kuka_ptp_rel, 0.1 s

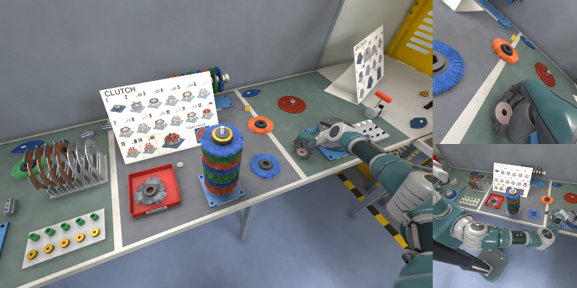R joints 56 47 -73 44 103 -36 -38, 654 -401 16, -1 -1 -100, 95 32 -1, 37, tips 15 19 124, 21 71 125, 3 70 126, -12 65 122, -28 68 109. Torso joints 822. Base. Head -3 49. Camera 133 -10 691, 66 -4 -75, -6 -100 0

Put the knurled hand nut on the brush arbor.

PTP_REL {A1 0.23, A2 0.37, A3 -0.15, A4 0.63, A5 -0.32, A6 -0.12, A7 0.60}
GRIP(22.1)
